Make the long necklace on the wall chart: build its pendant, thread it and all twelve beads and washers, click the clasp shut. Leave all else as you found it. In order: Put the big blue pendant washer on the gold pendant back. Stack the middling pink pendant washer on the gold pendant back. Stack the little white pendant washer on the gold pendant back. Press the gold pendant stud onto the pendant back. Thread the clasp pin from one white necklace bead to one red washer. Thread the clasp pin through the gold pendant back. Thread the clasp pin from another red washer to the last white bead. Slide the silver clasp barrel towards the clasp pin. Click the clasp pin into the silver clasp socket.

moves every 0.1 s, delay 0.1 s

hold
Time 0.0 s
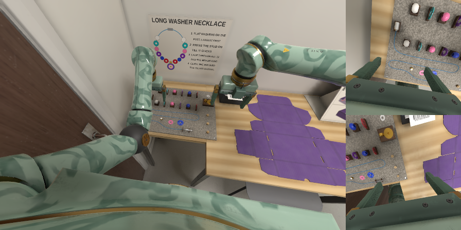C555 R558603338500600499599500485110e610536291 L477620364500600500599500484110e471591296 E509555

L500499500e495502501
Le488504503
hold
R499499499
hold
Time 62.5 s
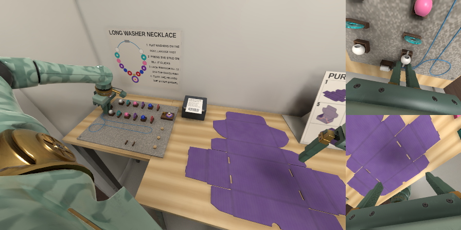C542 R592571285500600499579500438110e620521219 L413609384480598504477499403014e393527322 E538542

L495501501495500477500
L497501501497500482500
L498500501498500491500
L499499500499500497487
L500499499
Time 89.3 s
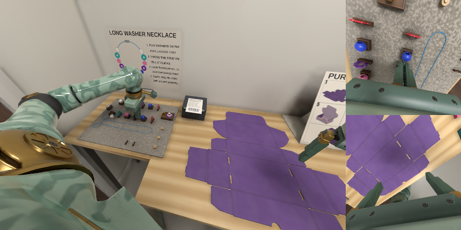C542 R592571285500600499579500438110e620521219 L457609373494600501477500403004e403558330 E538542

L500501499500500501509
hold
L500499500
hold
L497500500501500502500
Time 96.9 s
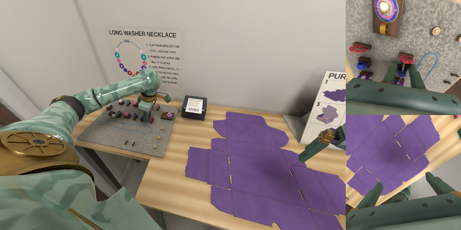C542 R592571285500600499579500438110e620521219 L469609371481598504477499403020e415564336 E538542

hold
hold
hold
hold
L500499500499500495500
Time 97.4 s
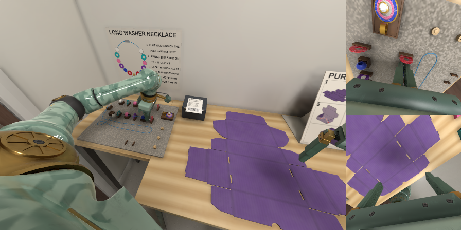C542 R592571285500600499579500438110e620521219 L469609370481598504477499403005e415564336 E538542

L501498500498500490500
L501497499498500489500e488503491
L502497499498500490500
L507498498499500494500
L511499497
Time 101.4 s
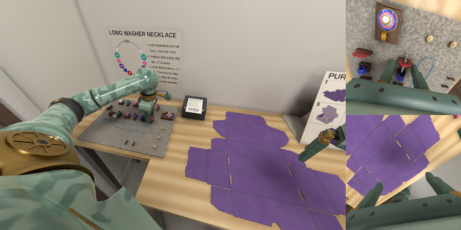C542 R592571285500600499579500438110e620521219 L473609370492600502477500403042e414566335 E538542

L511500497499500495500
L521500495498500492500
L516500496499500494500
hold
L500499499
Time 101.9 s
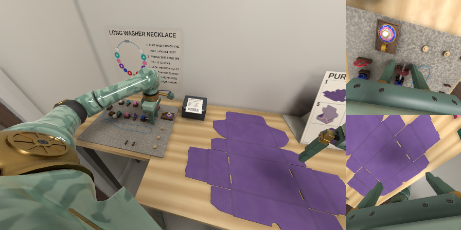C542 R592571285500600499579500438110e620521219 L478609368500600500477500403042e416568335 E538542

hold
L500499499500500500460
hold
hold
hold
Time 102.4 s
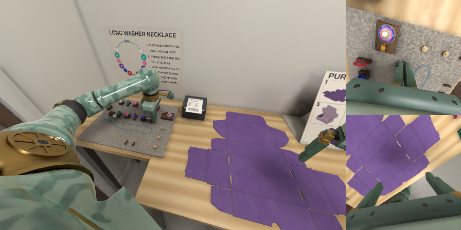C542 R592571285500600499579500438110e620521219 L479609368500600500477500403004e416568335 E538542

L500500500
hold
hold
hold
L504499499500500502500
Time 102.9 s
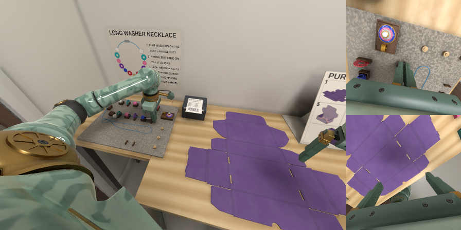C542 R592571285500600499579500438110e620521219 L479609368500600500477500403004e416568335 E538542

L509498497500501504500
L516498496
L520499495501500501500
L521500495e519507505
L521500495e519508504
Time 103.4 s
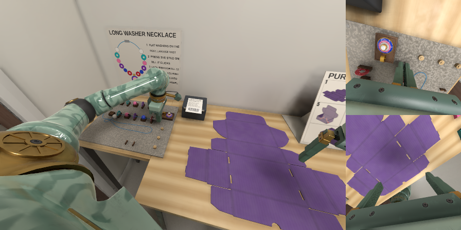C542 R592571285500600499579500438110e620521219 L487609366496600501477500403004e424569338 E538542

L518504495
L515507496
L510506497
L505504498
L501503499
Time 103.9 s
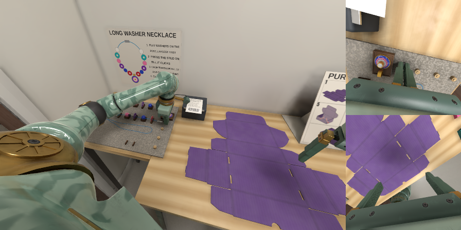C542 R592572285500600499579500438110e620521219 L494611365496600501477500403004e430573339 E538542

L500503500
hold
L500500500500500500510
hold
hold
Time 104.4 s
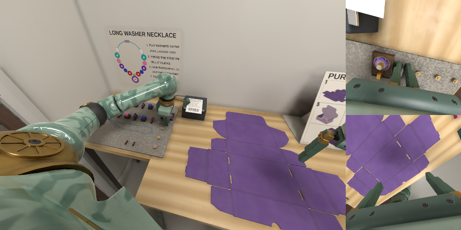C542 R592572285500600499579500438110e620521219 L494612365496600501477500403014e430573339 E538542

hold
hold
L500500499
hold
hold
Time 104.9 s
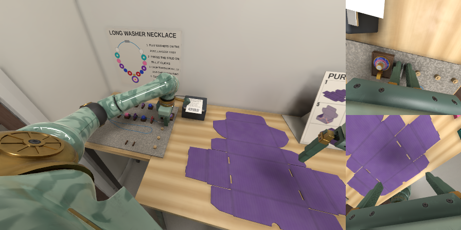C542 R592572285500600499579500438110e620521219 L494612365496600501477500403014e430573339 E538542

hold
L485499503499499499500
L472499506499499497500
L471499507500499497500
L479499505500499498500
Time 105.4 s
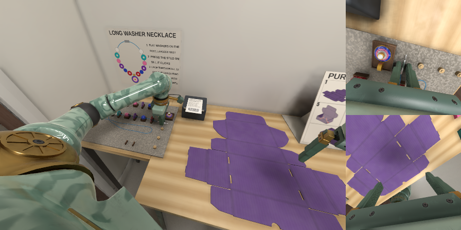C542 R592571285500600499579500438110e620521219 L486612367499600500478500402014e422572336 E538542

L489500503
hold
L499501499
L499500499500500500486
hold
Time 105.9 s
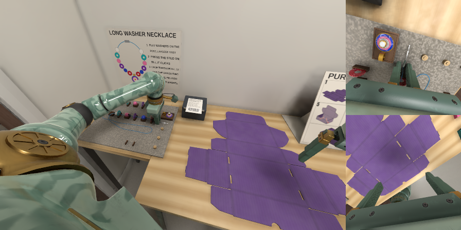C542 R592572285500600499579500438110e620521219 L483612368500600500479500402005e419571335 E538542

hold
hold
hold
hold
L502495498500492500500
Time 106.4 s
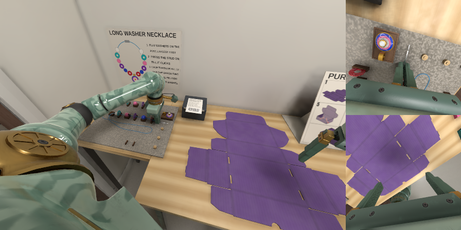C542 R592572285500600499579500438110e620521219 L482612368500600500479500402005e419571335 E538542

L503491495500483500500e501495503
L503491494500475500500
L503494495500470500500
L502496495500467500500
L502498495500466499500
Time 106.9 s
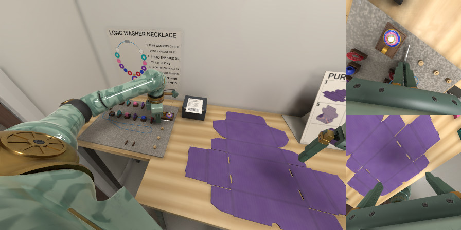C542 R592571285500600499579500438110e620521219 L484609365499600500525500403005e419567337 E538542

L502498495500466499500
L502498495499466499500
L502498496499465500500e500497501
L502499496500466500500
L502499495500466500500
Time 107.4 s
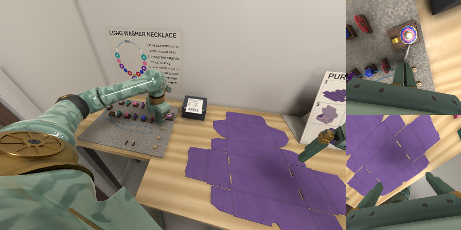C542 R592572285500600499579500438110e620521219 L485609363500600500578500437005e418564338 E538542

L502498495500467500500
L502498496500472500500
L502499499500479500500
L503499507500489500500
L504499515
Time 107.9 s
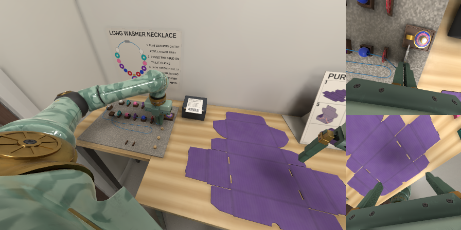C542 R592572286500600499579500438110e620521219 L487608363499600500597500476005e419562339 E538542

L504500520
L505500523
L505499522
L505499519
L502500511499500500500
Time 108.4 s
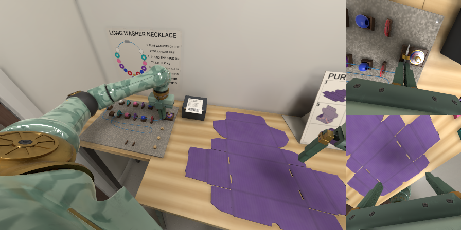C542 R592572285500600499579500438110e620521219 L489608374499600499597500476005e426564341 E538542

L501501503497499501510
L500500500497499501508
L500499500499500500500
hold
L499498499
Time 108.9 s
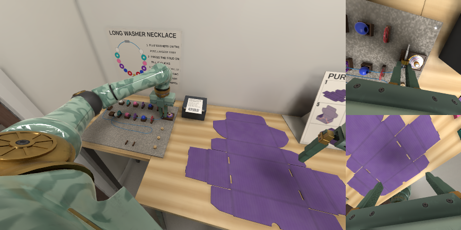C542 R592572285500600499579500438110e620521219 L489608375499600496597500477013e428563342 E538542

L500491499499500500500
L501485503499500500507
L504488518498500501500e517498506
L507496530496500501500e530502508
L506505525496500501500
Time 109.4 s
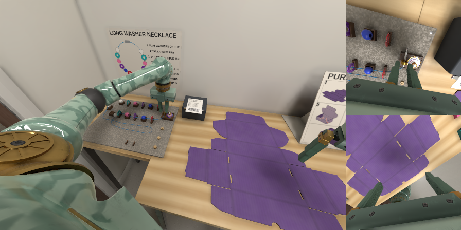C542 R592572286500600499579500438110e620521219 L491604382498600492597500477020e434562345 E538542

L503509513498500501500
L500511504
L500510501
L500506500
L500502500500500500500
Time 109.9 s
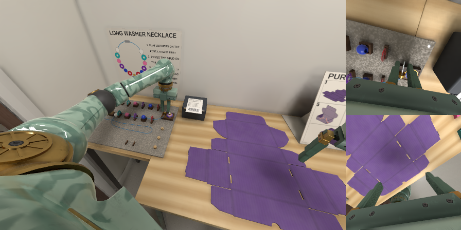C542 R592572285500600499579500438110e620521219 L492609385497599490597501477020e439564345 E538542

hold
hold
hold
L500500500500500500481
hold
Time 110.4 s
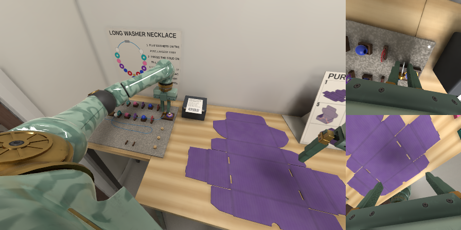C542 R592572285500600499579500438110e620521219 L492609385497599490597501477020e439564345 E538542

hold
L499499499
hold
hold
hold
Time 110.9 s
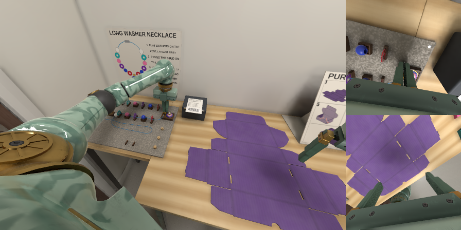C542 R592572285500600499579500438110e620521219 L492609385497599490597501477005e439564345 E538542

L502497506503500499500
L503496511505500499500
L503497514
L503498514501499499500
L501499515501494499500
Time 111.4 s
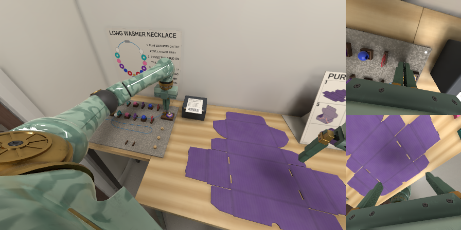C542 R592572285500600499579500438110e620521219 L493608391498600493597500477004e442564345 E538542

L499500515501489500500
L498501515500486500500
L497502514501484500500
L496505512501483500500
L495508509501484500500
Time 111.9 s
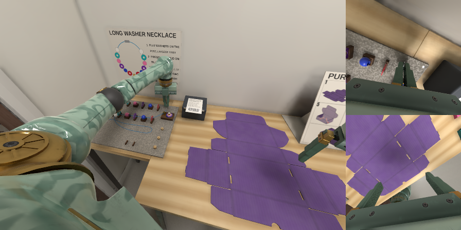C542 R592572285500600499579500438110e620521219 L492610399500600494600500503004e446563346 E538542

L496507505500491500500
L498505501500497500500
hold
L500500499500500500510
hold
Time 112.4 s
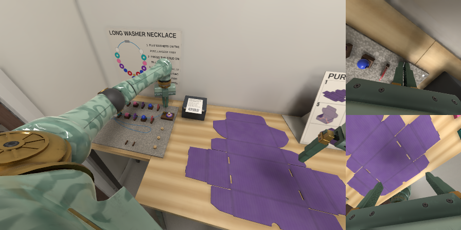C542 R592572285500600499579500438110e620521219 L491612400500600494599500512009e447563346 E538542

hold
hold
hold
hold
hold
